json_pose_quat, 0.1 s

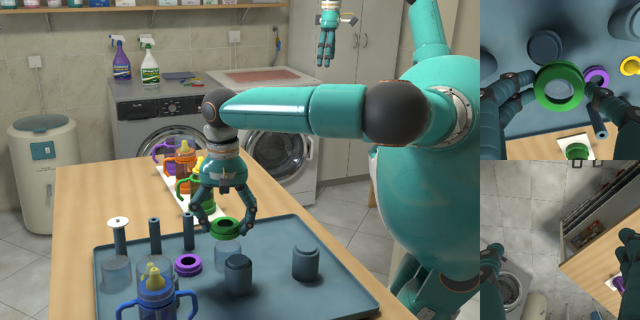R 336 -284 338, 0 0 -100, 0 100 0, 126, tips 0 -75 146, 12 74 147, -12 74 147. L 386 471 131, -1 1 -100, 94 35 -1, 52, tips 0 35 145, 12 -35 147, -12 -34 147. Base. Camera 87 1192 580, 32 -87 -37, -94 -35 0
{"right": {"position": [0.336, -0.284, 0.338], "rotation": [0.001, 0.000, 1.000, 0.000], "gripper": 0.126, "thumb": [0.000, -0.075, 0.146], "index": [0.012, 0.074, 0.147], "middle": [-0.012, 0.074, 0.147]}, "left": {"position": [0.386, 0.471, 0.131], "rotation": [0.006, -0.570, -0.822, 0.000], "gripper": 0.052, "thumb": [0.000, 0.035, 0.145], "index": [0.012, -0.035, 0.147], "middle": [-0.012, -0.034, 0.147]}, "base": [0.000, 0.000, 0.000]}

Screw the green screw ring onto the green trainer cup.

{"left": {"position": [0.415, 0.428, 0.144], "rotation": [0.006, -0.508, -0.861, 0.001], "gripper": 0.037, "thumb": [0.000, 0.013, 0.139], "index": [0.012, -0.016, 0.143], "middle": [-0.012, -0.016, 0.143]}}
